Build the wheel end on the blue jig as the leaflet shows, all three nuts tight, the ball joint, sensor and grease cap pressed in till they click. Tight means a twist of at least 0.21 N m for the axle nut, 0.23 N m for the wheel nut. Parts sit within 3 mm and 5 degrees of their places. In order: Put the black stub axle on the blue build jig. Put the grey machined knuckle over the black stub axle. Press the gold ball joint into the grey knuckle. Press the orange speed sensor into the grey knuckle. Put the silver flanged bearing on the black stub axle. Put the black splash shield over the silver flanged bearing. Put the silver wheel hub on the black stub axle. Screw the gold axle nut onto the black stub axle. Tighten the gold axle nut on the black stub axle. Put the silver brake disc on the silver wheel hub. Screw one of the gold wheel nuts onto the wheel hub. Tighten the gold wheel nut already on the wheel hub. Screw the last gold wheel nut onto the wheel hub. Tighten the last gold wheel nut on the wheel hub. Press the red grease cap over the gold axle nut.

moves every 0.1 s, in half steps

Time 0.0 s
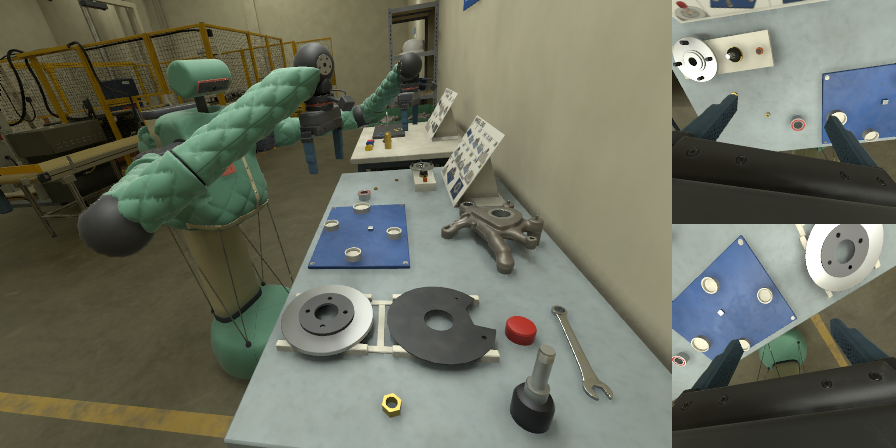C527 R488552437499600500449499414110e390551379 L567561567500600500449500414110e522559672

R496498498 L496496498
L504498500497498496500
L517502502496496489500e498496504
L531506506493496481500e492488516
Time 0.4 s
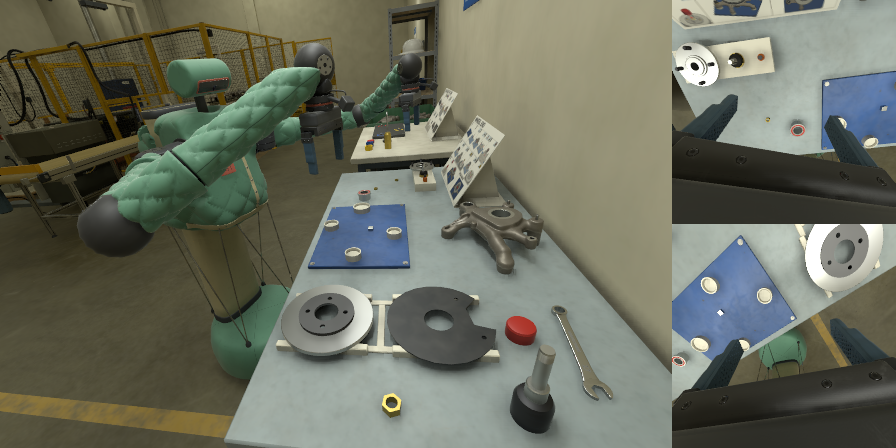C527 R488552436499600500449499414110e390550379 L570562567505600498451501413110e522558674

L540506508489494477500
L546508511488492474500e489504523
R497496501 L548510510488492474500
L548510507487494472500
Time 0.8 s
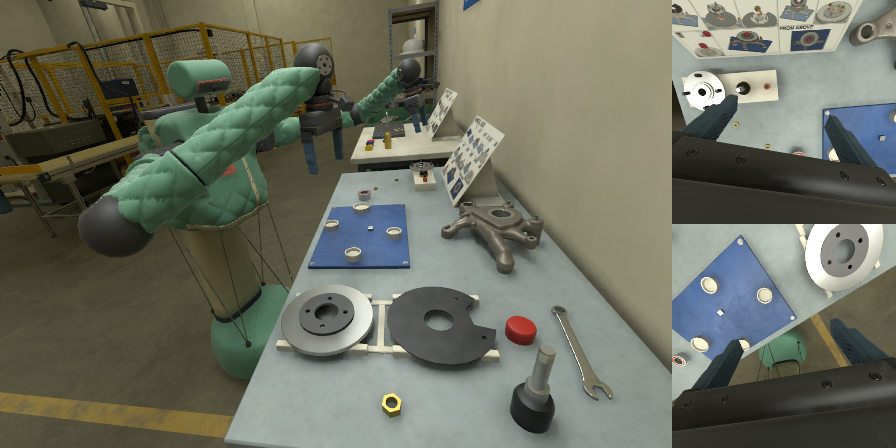C527 R488552437499600500449499414110e390551379 L581565570524597490456502410110e518557680

L546508506487494472500
L547508509489492472500
L546508511488492474500
L546510511486492473500
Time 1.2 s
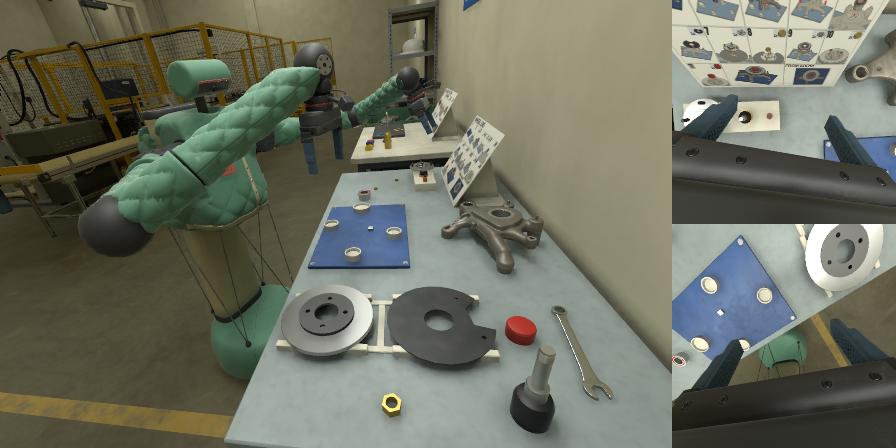C527 R488552437499600500449499414110e390551379 L592567572543589484461502408110e514560686

L544512510488492474500
L545512508489492472500
L545510508489494472500
L539506507489494477500
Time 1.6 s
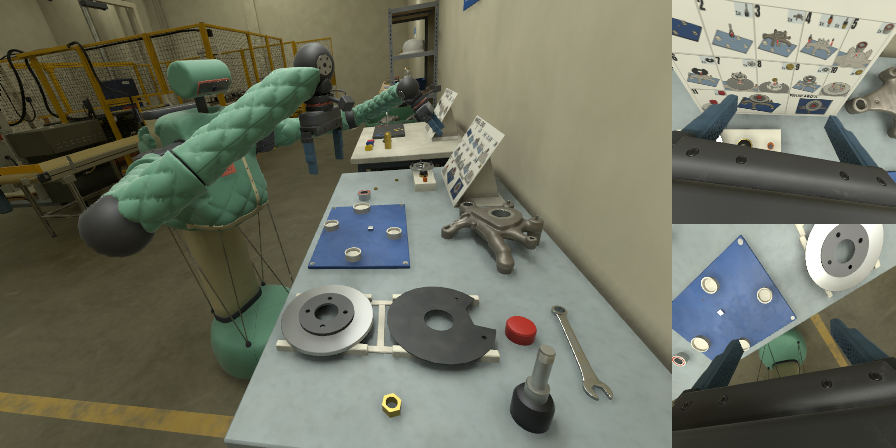C527 R488552437499600500449499414110e390551379 L602570574560577479467501406110e511562691

L526502506493496483500
L513500504496498489500
hold
hold
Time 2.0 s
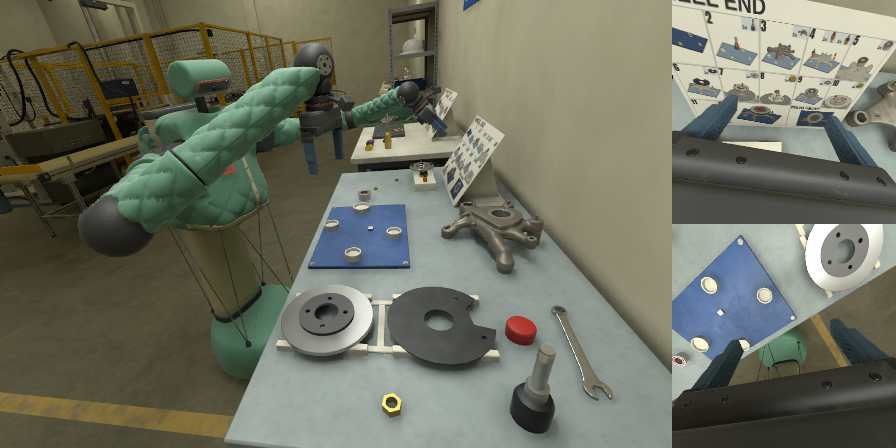C527 R488552437499600500449499414110e390551379 L605571575565573478468500405110e509564693

hold
L496496498
hold
L495492497
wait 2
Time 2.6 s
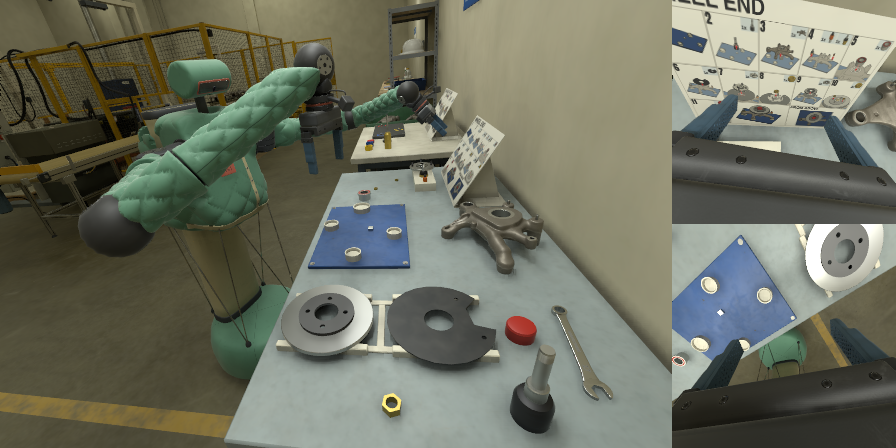C527 R488552437499600500449499414110e390551379 L605571574565573478468500405110e509563692

hold
B501498503
B505491514
B511480530
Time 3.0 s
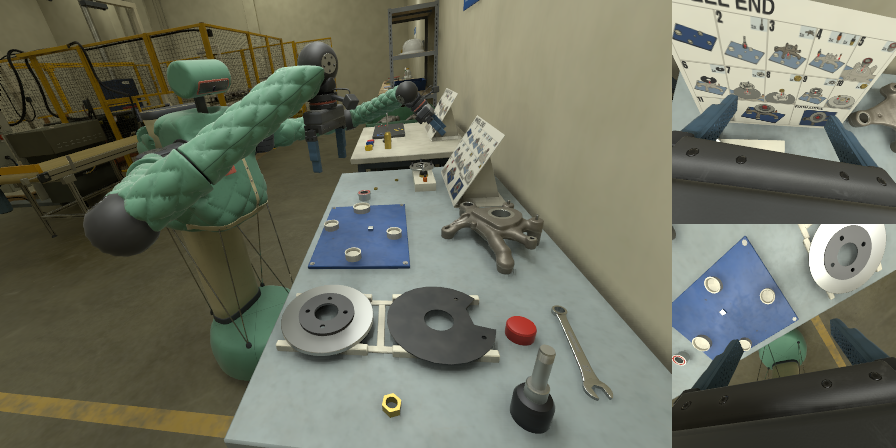C527 R492552438499600499452499412110e393551377 L604571579566573480471500404110e507563693

R498500495 B517470545
B521463557
B524459563
B524459564
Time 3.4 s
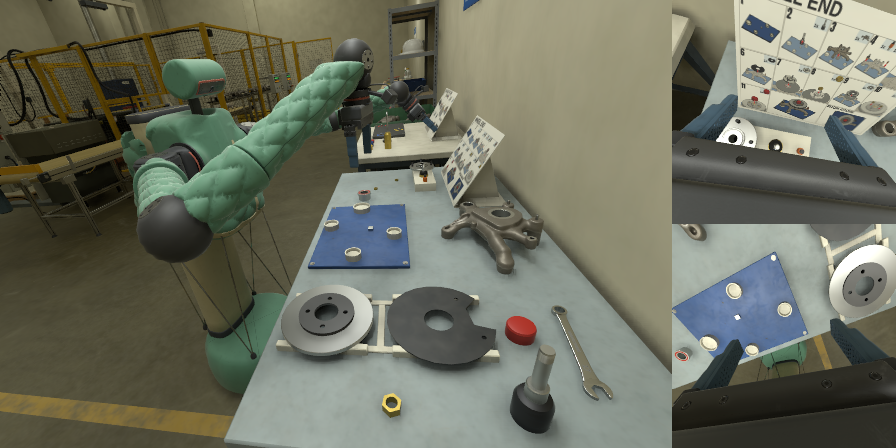C527 R512553443499600500468499405110e423551368 L599571602568573492488500401110e486564698

B521463558
B516471545
B511480530
B505491514
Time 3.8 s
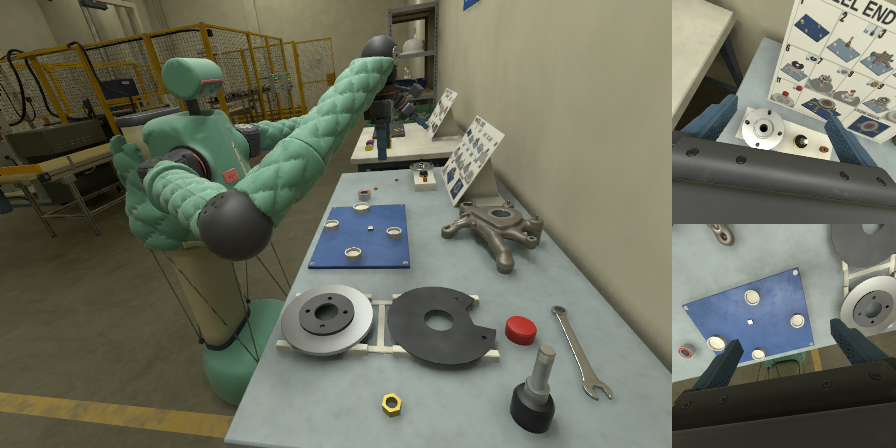C527 R525553450499600499479499402110e450551365 L593571617568573500499500400110e466563700

hold
hold
hold
hold
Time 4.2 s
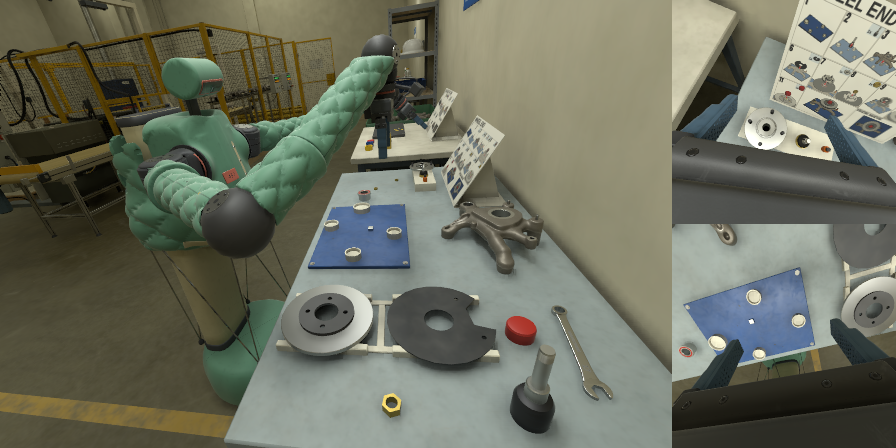C527 R526552451499600499479499402110e451551365 L593571619569573500500500400110e465563700

hold
hold
hold
hold
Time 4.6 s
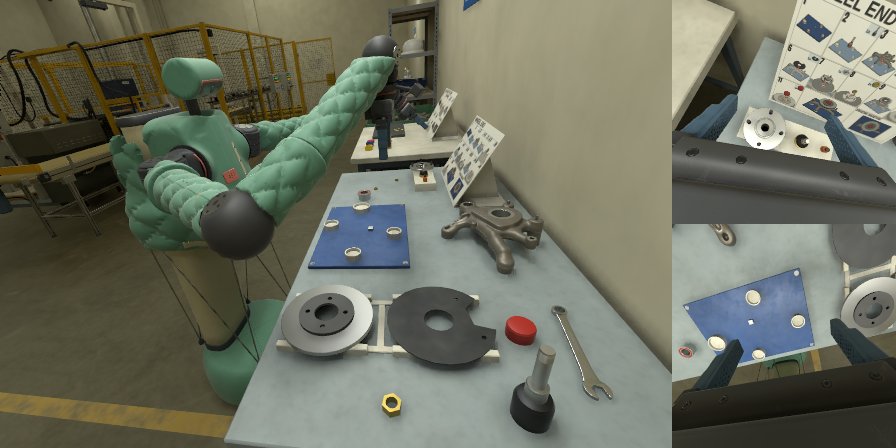C527 R526552451499600499479499402110e451551365 L593571618568573500500500400110e465563700

hold
R501506479500504500500e490492493 L487500481503506504500
R506514454500508500500e472476480 L476504462505512509500
R511518432500512500500e453458469 L466502446508518515500
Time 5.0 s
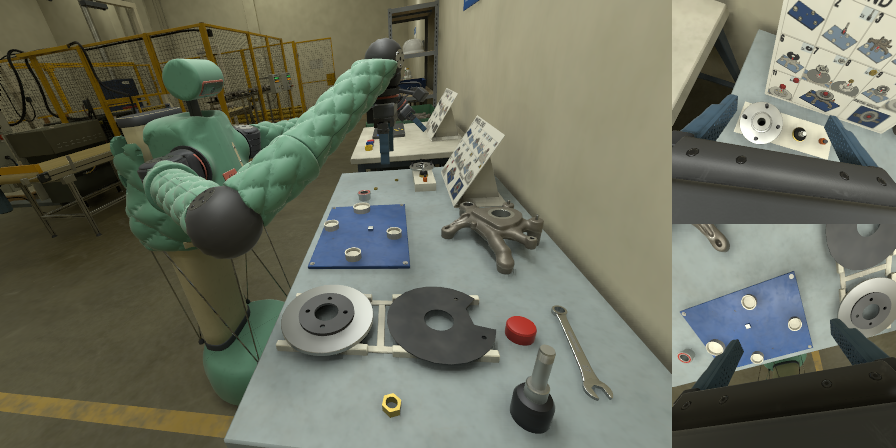C527 R527555445499600499475499403110e447548362 L590572613565576498494502400110e467564699

R513518422501516498500e443442466 L461500439509522518500
R514522416501516498500e442444468 L456506435511526519500
R514520416500516500500 L456506435509526518500
R517522415500516500500e473504483 L456508435509524518500
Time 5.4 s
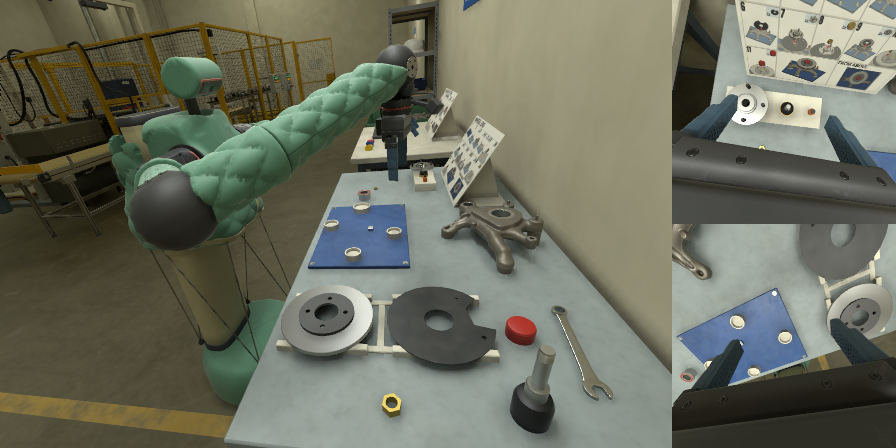C527 R530560427499600499464499407110e434538355 L581573599554584492475507404110e472563696

R518524416500516500500 L459508434508524520500
R518520416501516498500 L459504434510524520500
R515520423501516498500 L460502436511524519500
R513520422498516499500 L457504437509524518500
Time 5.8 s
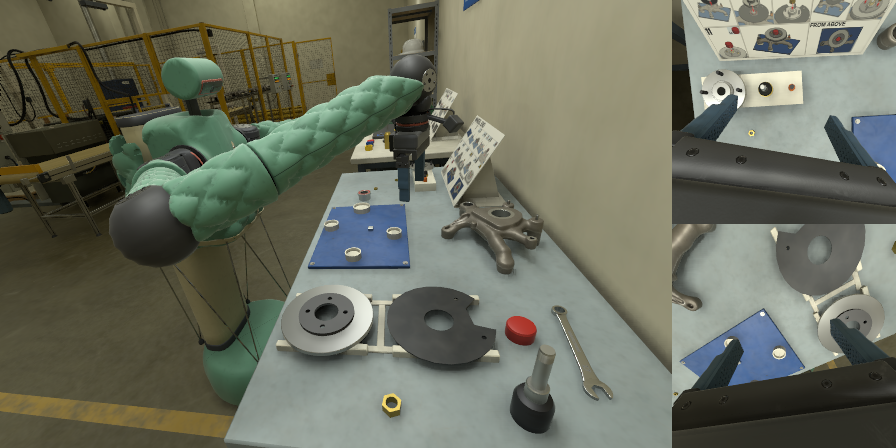C527 R535565409499600500453500412110e428541351 L573575585539591491456510411110e480563689

R511520421498516499500 L456506439509522518500
R514520420500516500500e490510493 L457506437509524518500e548498454
R515522418500516500500 L458506435509524518500
R515520418498516499500 L459504438508524520500
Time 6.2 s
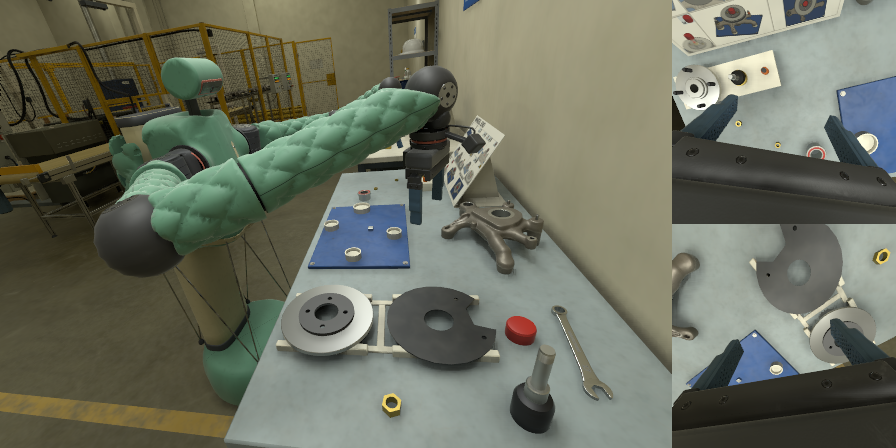C527 R538570392499600500442499418110e424543348 L564577571525596492440509421110e488562681

R516522417498516499500 L457506437510524520500
R515520418501516498500 L458506440511524519500
R514520420501516498500 L456508439509524518500
R514520420498516499500 L458506440509524518500e542488445
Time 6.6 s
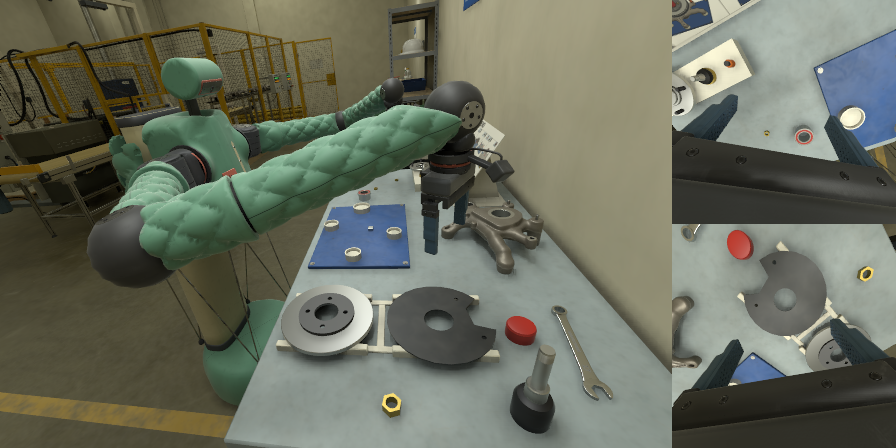C527 R542576374499600501433500426110e421546347 L555579557510599496425505434110e497563670

R514518420498516499500 L460504445509522518500e538466449
R512516419498516499500 L467502458506518514500e531470459
R511516426498516499500e518506509 L477502474505512509500e521480470
R511508445498512499500 L490498489502506505500
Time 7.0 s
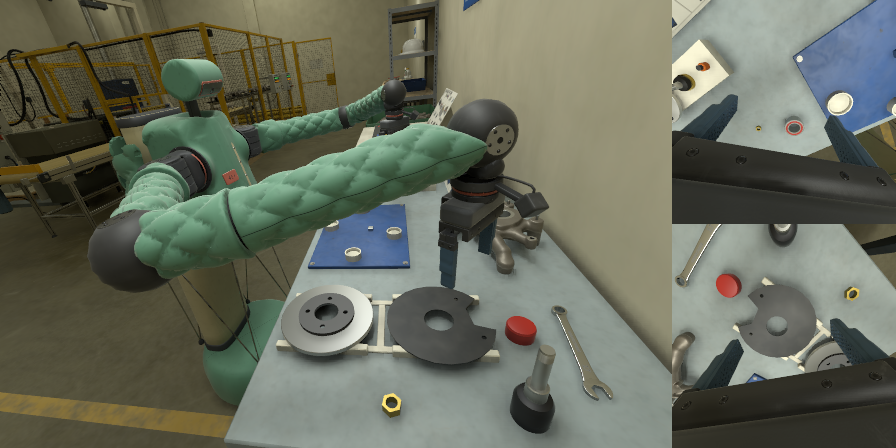C527 R546580356499600500424500435110e421547347 L549581549501600500418501443110e503556663

R508502464498508499500 L496496500
R503502484
hold
hold
hold
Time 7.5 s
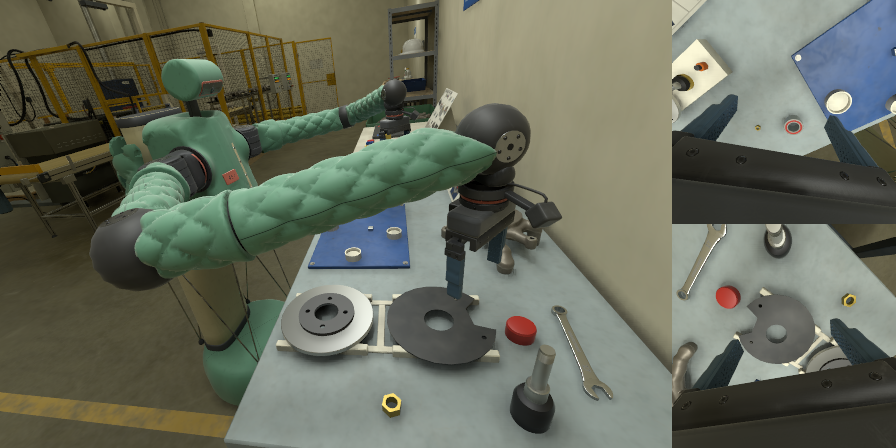C527 R546581353499600500423499437110e421547347 L549580549500600500418500443110e503555662

hold
hold
R497492505 L499498506
hold
R497492505
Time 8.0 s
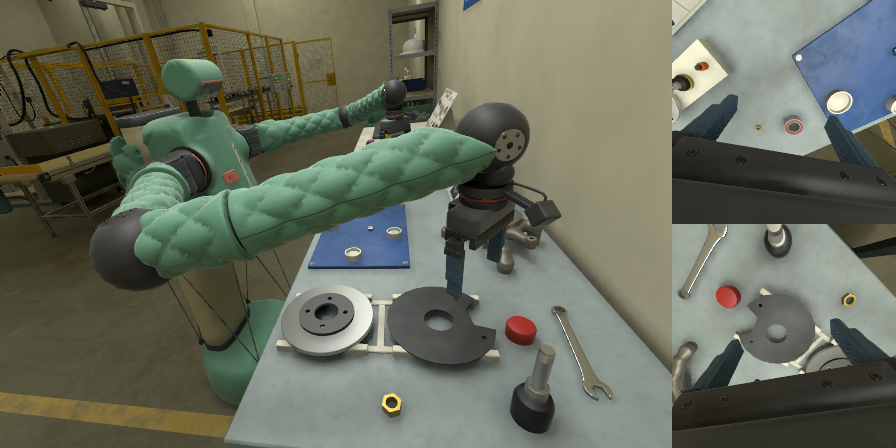C527 R546581353499600500423499436110e421547347 L549580549500600500418500443110e503556663

L498498504
hold
R499496502500500500460
R503498493500500500460 L499498502
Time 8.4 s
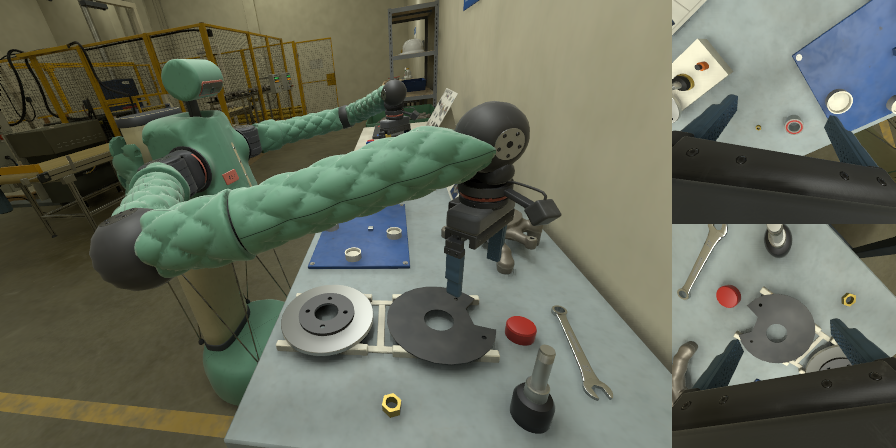C527 R547580353499600500423499436108e421547347 L549581549500600500418500443110e503556663

R511502481500500500460
R522508468500500500462
R529510458
R531508453
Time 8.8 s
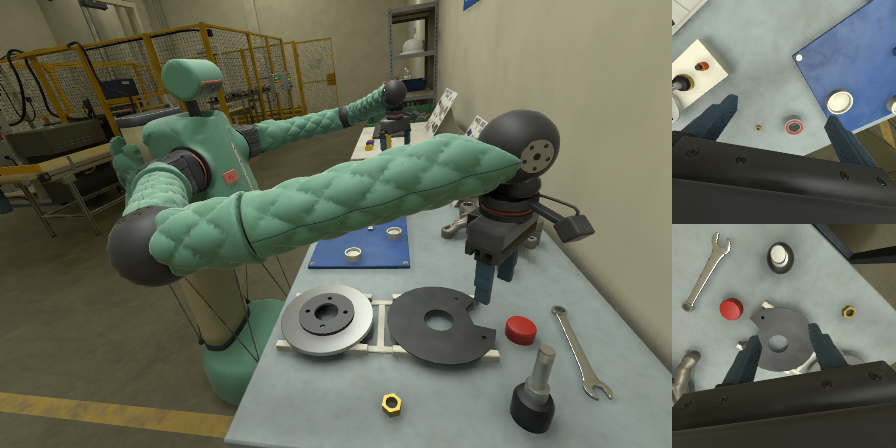C527 R552583345499600500423499436060e426547349 L550581549500600500418500443110e503556663

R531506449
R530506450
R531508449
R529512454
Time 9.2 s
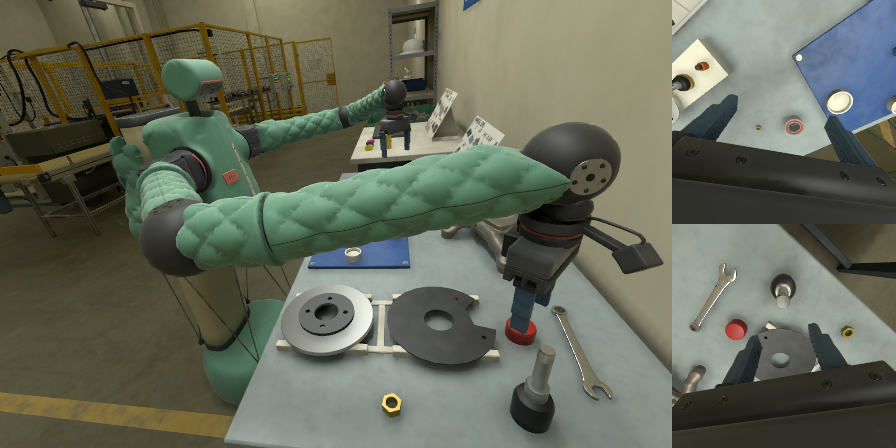C527 R559586333499600501423500436060e434547353 L550581549500600500418500443110e503556663

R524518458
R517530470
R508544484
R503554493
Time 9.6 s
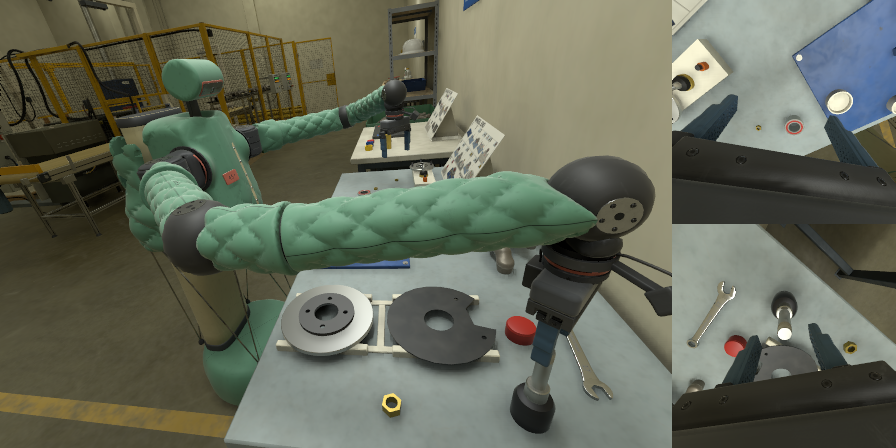C527 R563594327499600500423499436060e440550357 L550581549500600500418500443110e503556663

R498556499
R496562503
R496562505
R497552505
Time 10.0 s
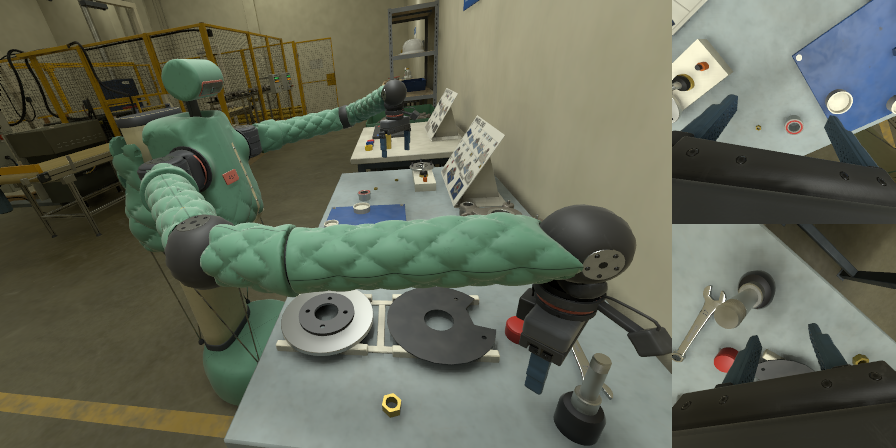C527 R563608327499600500423499436060e439556356 L549581549500600500418500443110e503556663

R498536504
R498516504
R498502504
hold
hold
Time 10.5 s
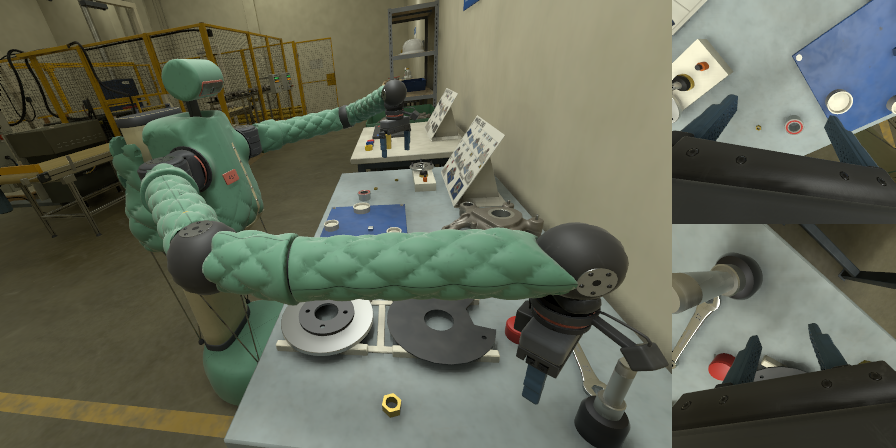C527 R563612327499600500423499436060e439558356 L549581549500600500418500443110e503556663

hold
B504500500
B511500500
B517500500
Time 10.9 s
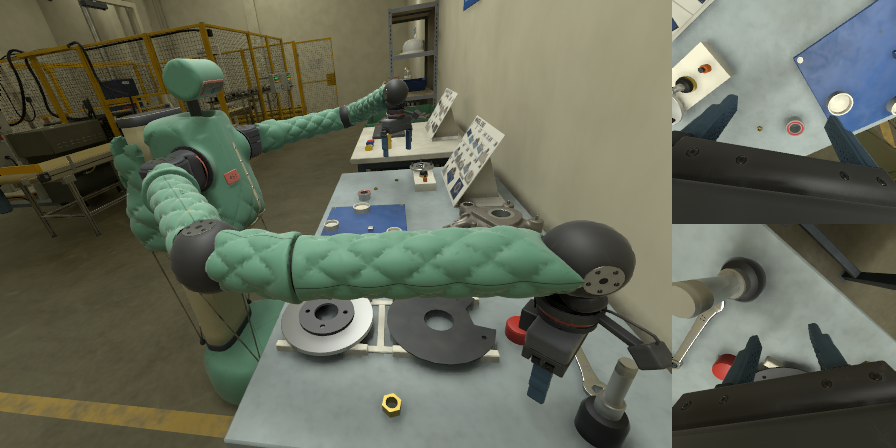C527 R565612326500600500423500436060e441558356 L552580549500600500418500443110e505556662

R501502503502500501500 B521500500
B522500500
B521500500
B517500500
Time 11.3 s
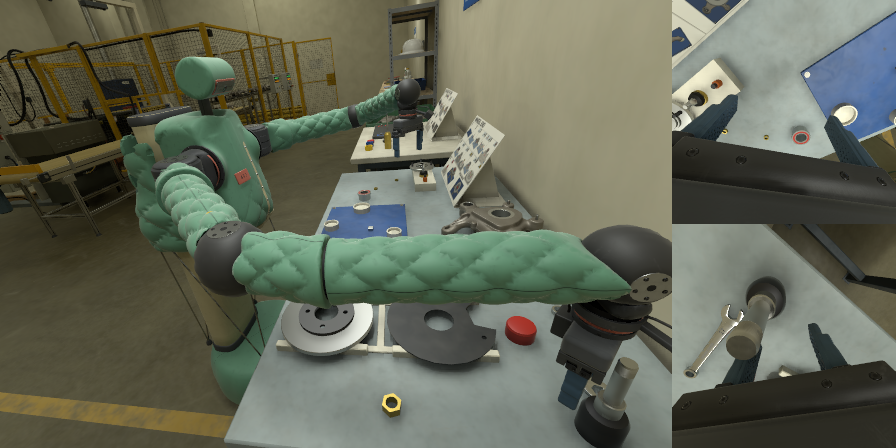C527 R575613325499600501423500436060e450559354 L562581546500600500418500443110e514556660

B510500500
hold
hold
hold
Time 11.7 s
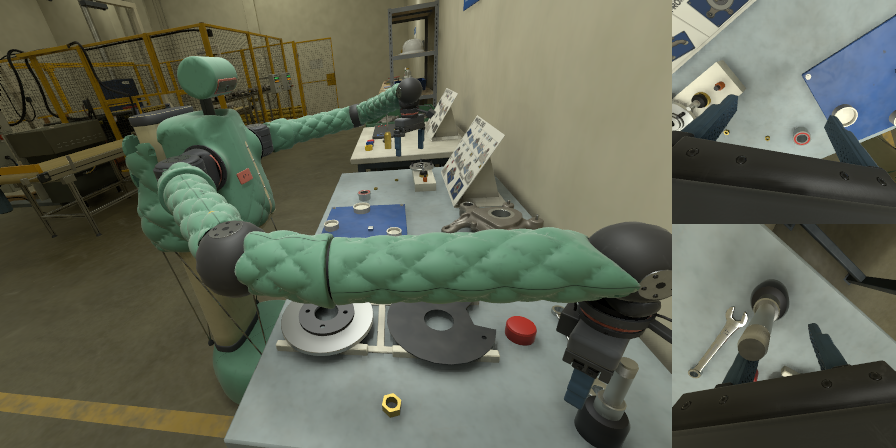C527 R576612324499600501423500436060e451558353 L562580546500600500418500443110e516555660

R501498503
hold
hold
hold
